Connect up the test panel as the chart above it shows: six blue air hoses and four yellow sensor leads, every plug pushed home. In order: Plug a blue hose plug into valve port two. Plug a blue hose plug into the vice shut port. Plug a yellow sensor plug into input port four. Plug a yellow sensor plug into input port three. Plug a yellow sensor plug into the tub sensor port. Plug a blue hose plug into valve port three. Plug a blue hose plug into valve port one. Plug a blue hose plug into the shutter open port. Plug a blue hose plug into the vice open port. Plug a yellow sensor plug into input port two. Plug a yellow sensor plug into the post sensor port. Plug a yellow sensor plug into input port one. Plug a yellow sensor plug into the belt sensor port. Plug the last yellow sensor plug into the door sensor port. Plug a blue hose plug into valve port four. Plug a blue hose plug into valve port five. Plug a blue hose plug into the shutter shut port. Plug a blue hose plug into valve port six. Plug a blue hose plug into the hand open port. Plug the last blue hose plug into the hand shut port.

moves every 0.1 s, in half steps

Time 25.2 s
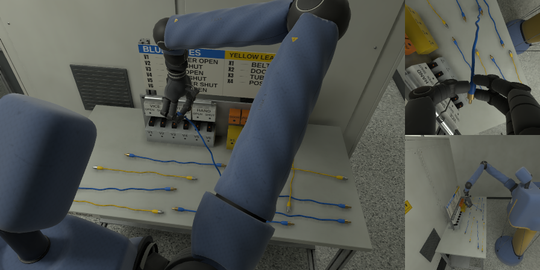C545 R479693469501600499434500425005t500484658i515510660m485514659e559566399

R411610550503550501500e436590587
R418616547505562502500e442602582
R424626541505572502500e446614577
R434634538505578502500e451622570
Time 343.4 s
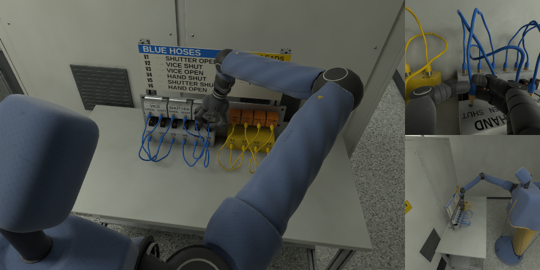C545 R507730497476597504404476517004t500484658i515506661m485515660e585615404

R501498506
R500496509t500514492i500487492m500487494
R500496509
R497496506t500515491i500486491m500486493
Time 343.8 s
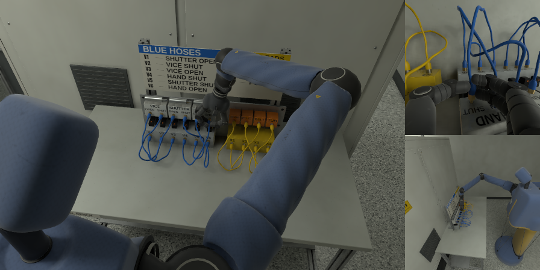C545 R508730499476597504405476517004t500484658i515506661m485515660e584615405

Rt500517490i500485490m500485492
R497498504t500519488i500483489m500484491
Rm500483491
hold
hold
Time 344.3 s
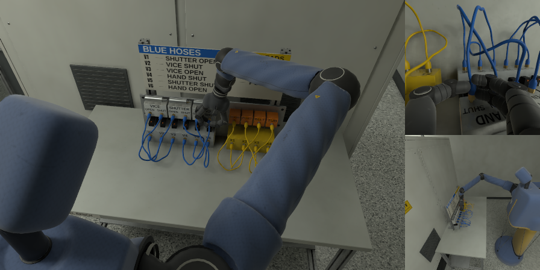C545 R508730499476597504404476517004t500485658i515506661m485515660e583615405

hold
R498496508
R499496514
R500498516
R501496518
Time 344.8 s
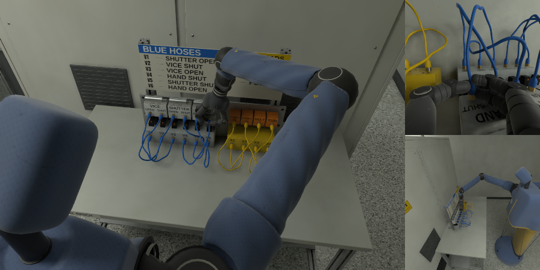C545 R508730500476597504404476517003t500485658i515506661m485515660e582615406

R500496521
R501498522
R501498522
hold
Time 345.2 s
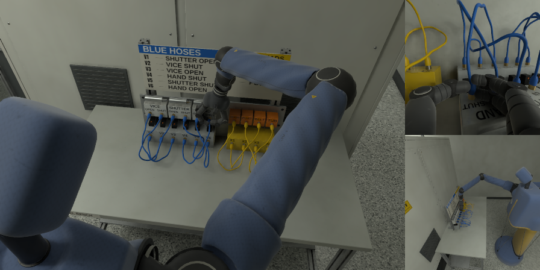C545 R508731502476597504404476517003t500484658i515506661m485515660e581616407

hold
hold
hold
R499494510
R497494504
